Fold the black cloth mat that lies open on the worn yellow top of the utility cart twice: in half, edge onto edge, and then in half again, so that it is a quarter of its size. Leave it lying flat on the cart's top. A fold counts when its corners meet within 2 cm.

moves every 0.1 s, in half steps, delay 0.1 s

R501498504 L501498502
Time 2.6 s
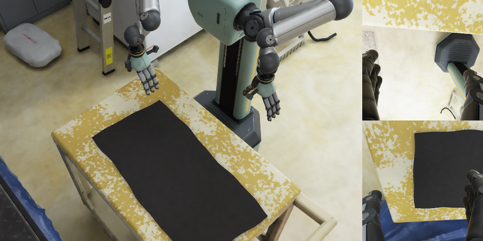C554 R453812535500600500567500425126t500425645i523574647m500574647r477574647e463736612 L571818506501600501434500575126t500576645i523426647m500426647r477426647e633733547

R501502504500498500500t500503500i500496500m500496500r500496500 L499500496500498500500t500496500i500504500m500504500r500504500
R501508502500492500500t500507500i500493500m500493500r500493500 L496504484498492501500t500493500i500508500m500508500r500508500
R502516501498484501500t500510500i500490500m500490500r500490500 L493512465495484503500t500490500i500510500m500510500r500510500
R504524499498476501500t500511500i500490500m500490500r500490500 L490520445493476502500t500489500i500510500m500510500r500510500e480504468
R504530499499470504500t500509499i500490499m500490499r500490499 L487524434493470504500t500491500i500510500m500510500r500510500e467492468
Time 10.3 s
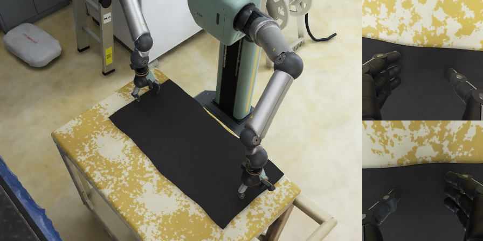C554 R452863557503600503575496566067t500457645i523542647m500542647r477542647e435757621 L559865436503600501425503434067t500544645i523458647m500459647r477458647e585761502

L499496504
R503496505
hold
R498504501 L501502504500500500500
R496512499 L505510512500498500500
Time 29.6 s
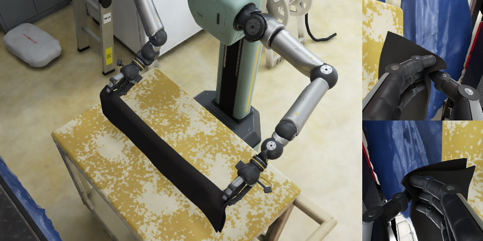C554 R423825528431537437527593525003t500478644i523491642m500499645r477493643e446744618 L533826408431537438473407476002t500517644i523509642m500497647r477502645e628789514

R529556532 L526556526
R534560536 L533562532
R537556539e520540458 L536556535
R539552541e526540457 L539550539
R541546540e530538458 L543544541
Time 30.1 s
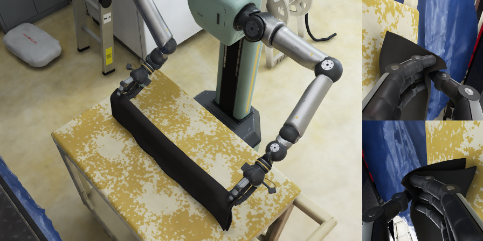C554 R431840536431537437527593525003t500478644i523491642m500499645r477493643e448752610 L541842415431537438473407475002t500517644i523509642m500497647r477502645e631783517

R542540542503500497500e543518462 L543538541503500497500
R544538543506502493500e544504468 L545536541506500491500
R544534545511502489500e527494484 L547532542512500487500
R546530545515502483500e519478497 L546530543515500481500
R544528545518502480500e509474506 L544526543518500480500
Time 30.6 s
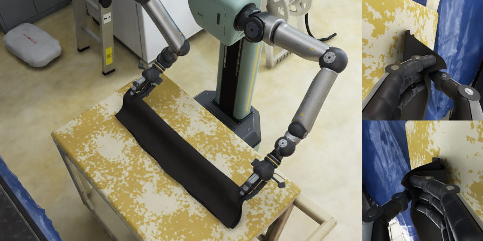C554 R443851547434545440534589531003t500478644i523491642m500499645r477493643e458756602 L553853426434546440466411469002t500517644i523509642m500497647r477502645e633773520

R545528547520500479500e490482516 L546526543520500479500
R542524542521500477500e470486525 L543522541521500477500
R539520539521500475500e458488532 L540520538521500475500
R534516534524500473500e452488539 L536514535524500473500
R531512531526500472500e447492544 L533512532526500472500
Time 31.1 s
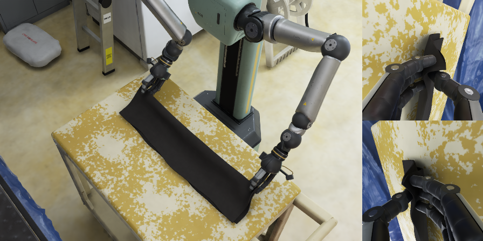C554 R455859558446569451551573546003t500478644i523491642m500500645r477493643e455751607 L565860437446569451449427454002t500517644i523510642m500497647r477502645e633762524

R532510529526500472500e441506544 L532510529526500472500
R532510529524500471500e445512541 L532512527526498472500
R530512529524500471500e455510536 L532510527524500471500
R526510526524500473500e466508528 L530508527524500473500
R520506520518500480500 L521506520518500480500
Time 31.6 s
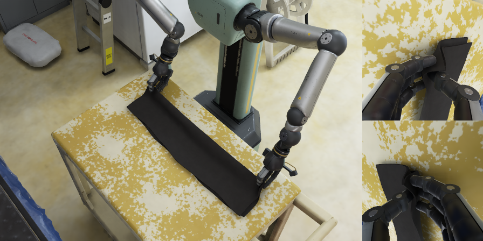C554 R464863566467590470566545560003t500479644i523491642m500500646r477494643e442752617 L573864445467589470434455440002t500516644i523510642m500496647r477502645e628755522

R513502514510500486500 L515502514512500487500
R506500508504500493500
L503496505503500497500
L501498502
hold
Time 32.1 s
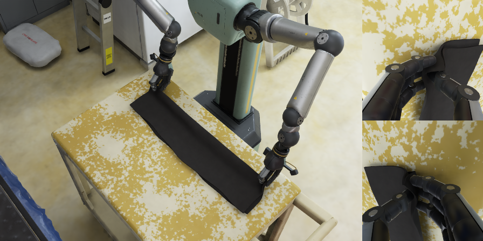C554 R467864568475594477569535563003t500479644i523491643m500500646r477494643e438753620 L576865447475594477430466437002t500516644i523510642m500496647r477502645e625753520

hold
hold
hold
Rt500514494i500506501m500496497r500503500 L501494502t500487494i500493502m500507496r500500499
R499494504t500501499i500521504m500513500r500518503 L501492502t500502499i500479504m500489499r500483501
R499492504t500490501i500534504m500526501r500529503 L501492502t500514501i500468505m500475500r500470502
